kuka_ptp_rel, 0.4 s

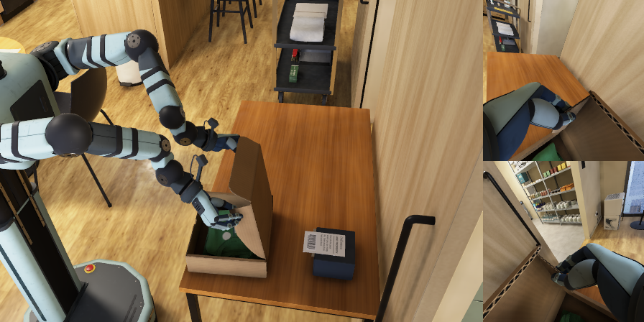R joints 107 0 41 76 54 32 96, 691 -101 1040, 82 35 -45, 26 -93 -26, 1, tips 13 31 105, 17 43 106, 3 45 105, -11 44 103. L joints 106 6 45 81 58 38 96, 680 135 1040, 84 -31 -44, -22 -94 25, 1, tips 13 -30 104, 17 -42 105, 2 -45 106, -10 -44 102. Torso joints 830. Base. Camera 878 -841 1869, -17 74 -65, 98 19 -4

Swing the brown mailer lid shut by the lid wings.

R: PTP_REL {A1 -1.45, A2 0.11, A3 -1.03, A4 4.35, A5 1.15, A6 8.54, A7 5.51}
R: GRIP(0.0)
L: PTP_REL {A1 -2.19, A2 -0.81, A3 -0.40, A4 2.91, A5 3.54, A6 7.70, A7 7.21}
L: GRIP(0.0)
L: SET_index({index_x 0.5, index_y -1.4, index_z 0.7})
L: SET_ring({ring_x 0.0, ring_y -1.5, ring_z 0.7})
